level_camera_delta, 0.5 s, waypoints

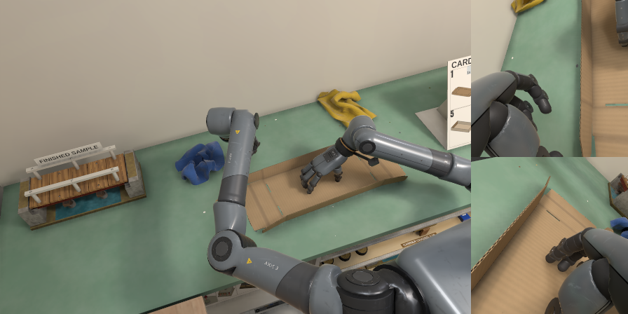R 214 1010 703, -3 100 1, -95 -2 -31, 89, tips 17 -6 124, 28 99 125, 6 99 125, -17 99 121. L -41 922 743, -14 97 -19, -55 -23 -80, 29, tips 17 -15 108, 27 -77 109, 6 -44 75, -13 -40 66. Camera 1027, -5 77 63, 100 7 0

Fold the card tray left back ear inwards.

R502520503498500499485t497511501i500500500m500496502r500500500 L463501486499536501499t500501501i500500500m500501501r500500499
